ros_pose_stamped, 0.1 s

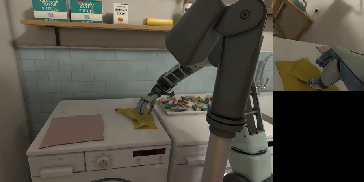R 693 193 907, -16 27 -95, -47 82 31, 41, tips 13 13 105, 17 65 105, 3 66 105, -11 66 102, -23 68 92. Camera -96 398 1294, 93 -18 -31, -18 -98 3
pose: {position: {x: 0.6928, y: 0.1929, z: 0.9066}, orientation: {x: 0.254, y: -0.954, z: -0.152, w: 0.042}}
gripper: {position: 0.0405}
thumb: {thumb_x: 0.0128, thumb_y: 0.0126, thumb_z: 0.1047}
index: {index_x: 0.0175, index_y: 0.0655, index_z: 0.1051}
middle: {middle_x: 0.0033, middle_y: 0.0659, middle_z: 0.1051}
ring: {ring_x: -0.0106, ring_y: 0.0664, ring_z: 0.1024}
little: {little_x: -0.0228, little_y: 0.0679, little_z: 0.0918}

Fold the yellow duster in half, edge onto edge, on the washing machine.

pose: {position: {x: 0.6910, y: 0.1932, z: 0.9085}, orientation: {x: 0.202, y: -0.967, z: -0.154, w: 0.034}}
gripper: {position: 0.0408}
thumb: {thumb_x: 0.0129, thumb_y: 0.0122, thumb_z: 0.1041}
index: {index_x: 0.0175, index_y: 0.0666, index_z: 0.1051}
middle: {middle_x: 0.0033, middle_y: 0.0666, middle_z: 0.1050}
ring: {ring_x: -0.0106, ring_y: 0.0662, ring_z: 0.1024}
little: {little_x: -0.0227, little_y: 0.0685, little_z: 0.0918}
